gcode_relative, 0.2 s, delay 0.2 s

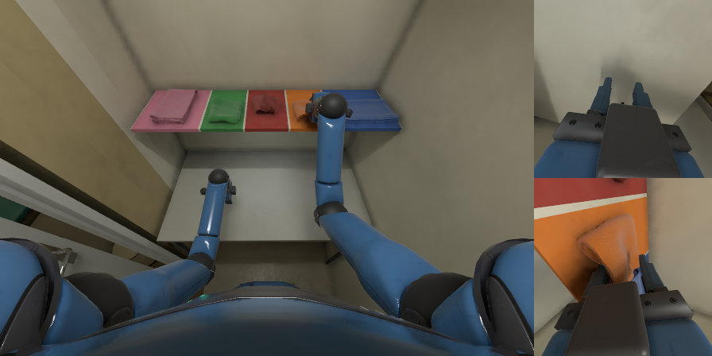R 740 -182 1280, 83 0 -56, 56 0 83, 56. L 545 189 909, 17 0 -99, -98 -3 -17, 40. Base. Head 0 54. Camera 103 0 1694, 58 0 -81, 0 -100 0

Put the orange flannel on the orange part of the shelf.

T1 G91 G1 X-7.2 Y0.1 Z-0.6 A0.0 B4.7 C0.0 S57.4
